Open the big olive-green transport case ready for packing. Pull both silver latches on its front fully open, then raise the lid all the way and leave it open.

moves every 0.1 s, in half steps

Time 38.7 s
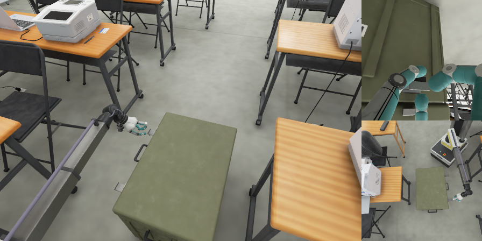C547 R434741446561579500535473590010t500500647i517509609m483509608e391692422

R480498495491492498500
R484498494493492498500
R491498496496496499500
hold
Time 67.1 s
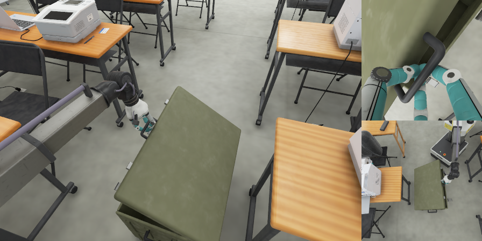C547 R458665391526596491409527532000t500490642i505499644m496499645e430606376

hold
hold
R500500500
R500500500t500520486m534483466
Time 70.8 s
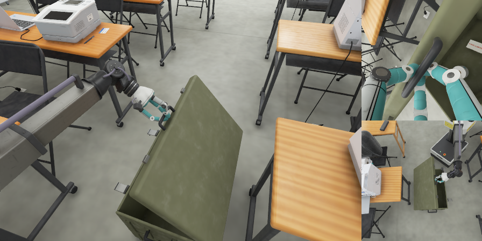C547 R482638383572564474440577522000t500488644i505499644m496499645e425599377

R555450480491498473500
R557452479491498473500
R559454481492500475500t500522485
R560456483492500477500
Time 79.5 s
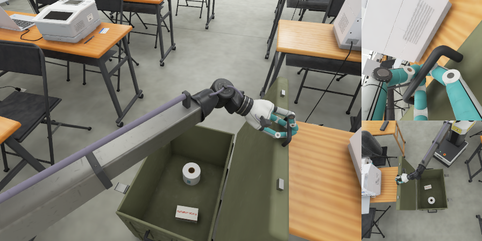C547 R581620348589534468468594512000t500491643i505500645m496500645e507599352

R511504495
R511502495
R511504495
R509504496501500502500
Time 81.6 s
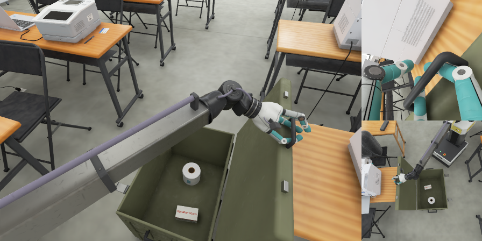C547 R585620345588536468466593512020t500477646i512505642m484505644e512599350

R489496505i519515504m487514502
R489494505498500494500i521516505m486516503
R489494505i523518505m484517504
R489494505i525519506m483518505
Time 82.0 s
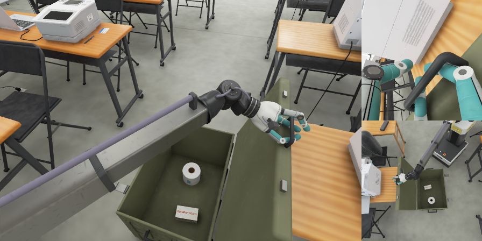C547 R585620346588535468467594512020t500476646i512506642m485506643e511599351

R491494504498500494500i526520506m482519505
Ri528521506m481520505
Ri529521505m480520504
Ri530521504
Rt500501501i518512505m488511504
Rt500504500i504502503m498502502
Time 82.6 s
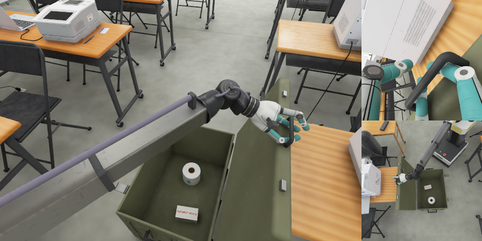C547 R584619346588534468468594512024t500476647i515509645m484510645e511599351

Rt500505500i501500502m500500502
Rt500506500i499501501m502500501
R495492503t500503499i497503499m504503499
Rt500508497i488499496m512499495
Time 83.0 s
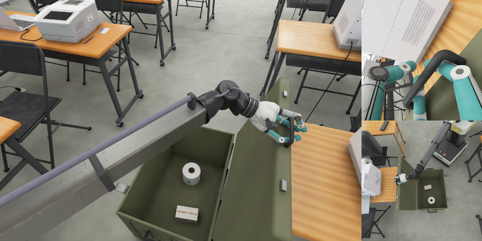C547 R584620346588534468468594512018t500482647i515503646m483504646e510599351

Rt500501500i500504501m502503500
Rt500500501i501506502m500505502
R497494503i506507504m496507504
R496496501500498500500i503504502m497504502
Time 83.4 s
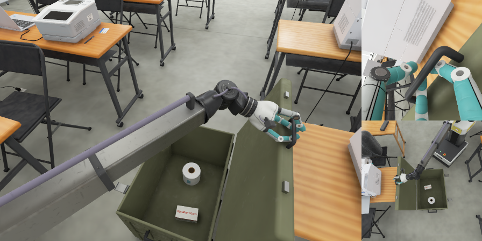C547 R583620347589533468469594512016t500484646i514508647m487508646e509599351

R498500501i501500500m499501500
R499500496m500499499
hold
R498500501
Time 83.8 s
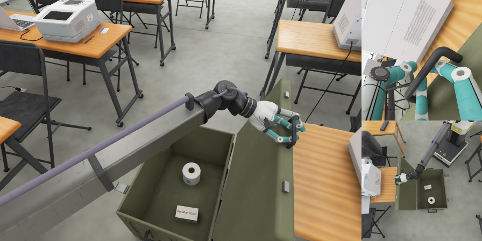C547 R583620346589533469469594511017t500483647i514508646m486508646e508599350

R499500502
Rm499500501
hold
R500500500t500499500i501502500m498502501
R498498501t500495500i505504500m495504500
R496496501499500498500t500492500i509507500m491506500
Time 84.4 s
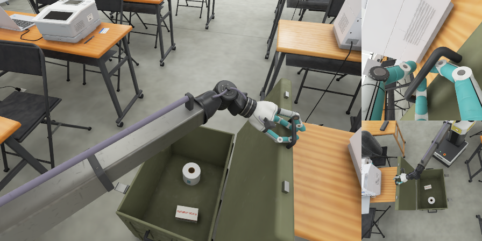C547 R583620346589534469468594511019t500482647i515508646m484508647e508599350

R494494502t500489500i514509500m487509500
R494496502499502498500t500489500i516511500m484510500
R493496504499502498500t500488500i518513499m483512499
R492496502499500498500t500489500i522515499m482514498
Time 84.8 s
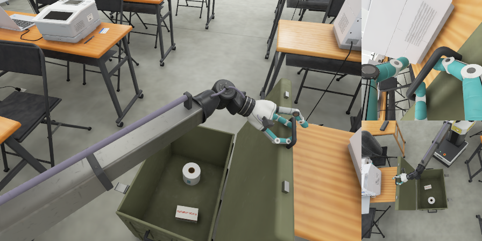C547 R582618347589532468470595511045t500467647i525513645m473513645e508599351

R490498503499500498500t500489500i526517499m478517498
R490498503499500498500t500489500i529519498m476519498
R487498505t500488500i532522498m474521498
R483498506499500496500t500488500i536525496m470524497
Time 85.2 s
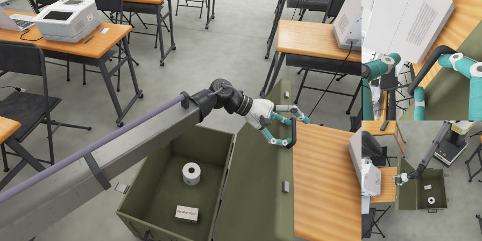C547 R580618347590531468471595510068t500453647i535517644m463517644e506599352

R484498508t500488500i539528494m467527495
R478498510499500496500t500489500i544532491m462530493
R472498511499500496500t500489500i551534488m456534490
R466498513t500489500i556536485m449537486
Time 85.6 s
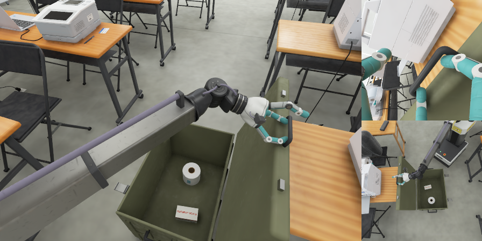C547 R577616349590528468474596509080t500439647i535521644m463521644e503599353

R461502516499500498500t500489499i560538481m443539481
R459508519t500487500i563537479m441538479
R457512519t500489500i565536477m438538476
R457516517t500491501i568538473m436539474
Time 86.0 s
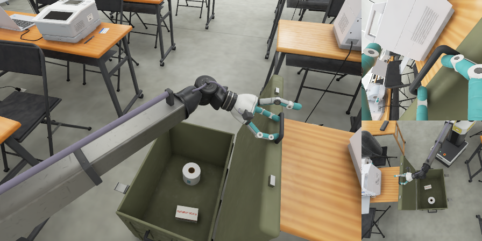C547 R569614351591526468475596509092t500424647i535522649m462523649e496599355

R453516518t500493500i567537473m437539474
R455512518t500495499i537528477m462530474
R450492513t500497499i486492510m511492509
R451498517i477486518m524483520
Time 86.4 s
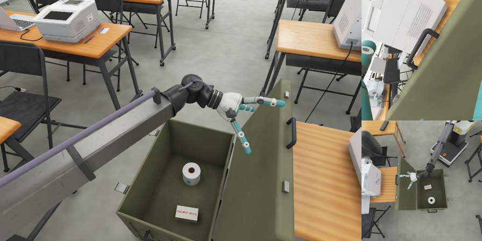C547 R559617356591528468474596509142t500418647i588552637m408556632e486599358

R447500518i479487515m525482520
R444498516i489493505
R443500519m507495504
R441500519i500500498
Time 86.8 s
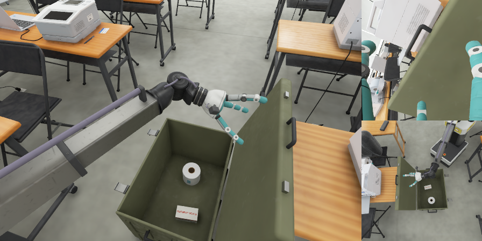C547 R547616359590528468474596509142t500418646i570541648m428542646e476599361

R442500523
R442500525
R444500525
R443500521
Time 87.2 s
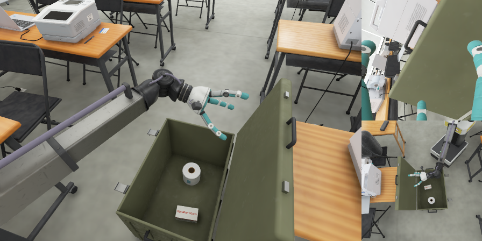C547 R536616364591528468474596509142t500418646i571541646m429541646e465599364

R443500521
R445500520
R449500519
R452500514
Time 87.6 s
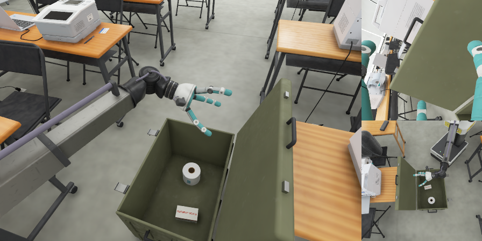C547 R526616368591528468474596509142t500418646i571541646m429541646e455599368

R456502513
R459502511
R467502509
R471500508500500500500
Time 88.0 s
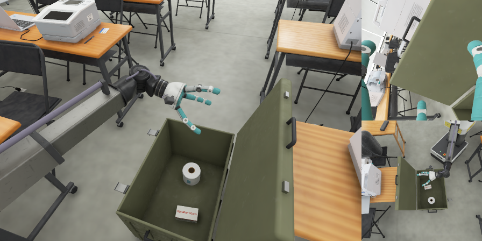C547 R517616370590528468474596509142t500418646i571541646m429541646e447599370

R477500508
R481500505
R486500504
R488500503
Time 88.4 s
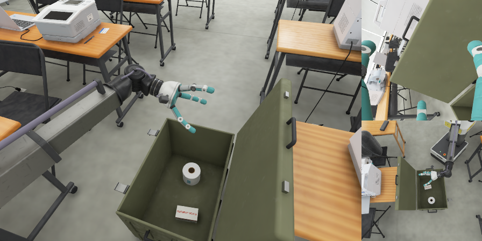C547 R513616371590528468474596509142t500418646i571541646m429541646e444599371

R493500504
R495500503
hold
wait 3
R498502499t500502500i499499500m502499500
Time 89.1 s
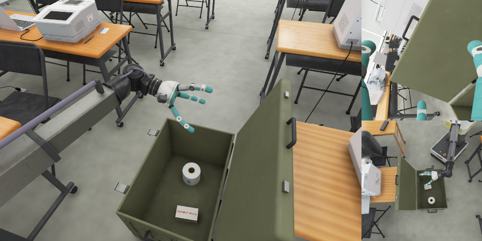C547 R512616372590528468474596509142t500418646i571541646m429541646e443599371

R496502499501500502500t500506500i496497500m505497500
R492504500i496497500
R490504501501500502500t500505500i496497500m504498500
R485508498501500504500t500504500i496498500m504498500
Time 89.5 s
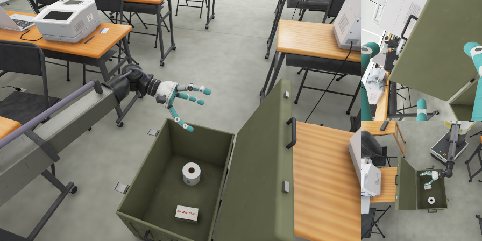C547 R511617372590529468473596510137t500424646i566538647m434538647e441599371

R483510496502500506500i496498500m504497500
R478512495502500506500t500502500i496498500m504498500
R476514496503500505500t500502500i496498500m504498500
R474516494504500507500t500503500i496498500m504498500
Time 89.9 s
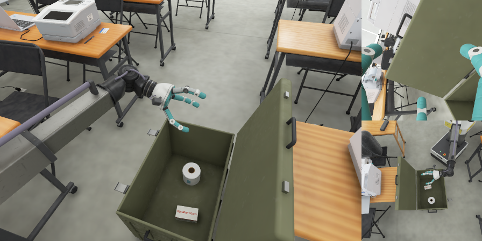C547 R506619371589533469469594511127t500428646i561535647m439535647e438599370

R471518493503500510500t500503500i496498500m504498500
R467520492503500510500t500503500i496498500m504498500
R463522491503500512500t500503500i496498500m504498500
R459524492505500511500t500503500i496498500m504497500
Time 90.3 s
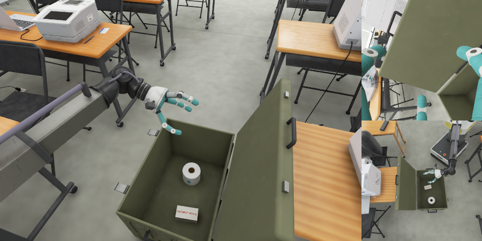C547 R500624370587540469462592513117t500432647i557533647m443533647e433599368

R457524493505500513500t500504500i496497500m504497500
R454526491505500513500t500504500i496497500m504497500
R452526490504500514500t500504500i496497500m504498500
R450526490504502514500t500504500i496498500m504498500
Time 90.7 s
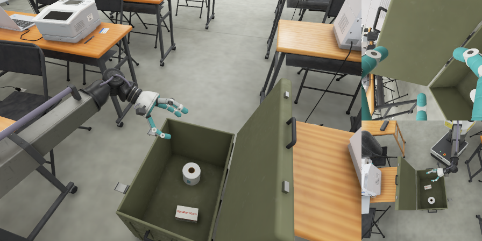C547 R490629368583548471454588516107t500436647i552530647m448530647e426599365

R450526490506502515500t500504500i496498500m504498500
R448528489506500515500t500504500i496498500m504497500
R445528487506500515500t500504500i496498500m504497500
R441528488504500515500t500504500i496497500m504497500
